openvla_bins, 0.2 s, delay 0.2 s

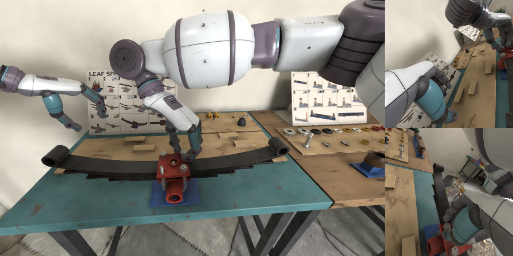R -26 63 419, 0 86 52, 81 30 -50, 18, tips 21 38 153, 34 77 155, 9 76 154. L -335 -29 480, 19 73 66, -69 57 -45, 57, tips 21 -19 153, 30 -97 155, 6 -96 155. Base. Head -4 31. Camera 392, 0 -86 -52

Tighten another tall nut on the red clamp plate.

128 128 128 128 128 128 26 128 126 128 128 126 128 128 126 128 128 128 128 128 128 128 121 128 128 128 128 128 128 128 128 128 128 128 128 128 128
